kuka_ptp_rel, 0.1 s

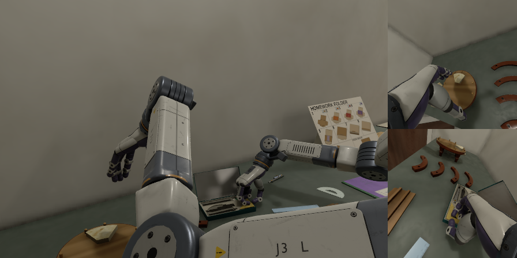R joints 18 45 -8 73 85 -76 -50, 516 -382 774, -16 23 -96, 72 69 4, 0, tips 18 35 106, 18 56 108, 6 44 68, -10 41 61, -21 40 55. L joints 67 8 -52 84 28 -97 50, 649 6 1016, 0 0 -100, -100 0 0, 96, tips 15 12 123, 21 -106 124, 4 -106 125, -13 -107 122, -28 -104 102. Torso joints 689. Base. Camera 232 476 1296, 48 -84 -26, -87 -49 -4

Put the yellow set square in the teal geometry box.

R: PTP_REL {A1 -0.01, A2 0.15, A3 0.06, A4 0.31, A5 0.05, A6 -0.12, A7 0.28}
R: GRIP(1.8)
R: SET_thumb({thumb_x 0.0, thumb_y -2.0, thumb_z 1.0})
R: SET_index({index_x 0.0, index_y 3.0, index_z 0.1})
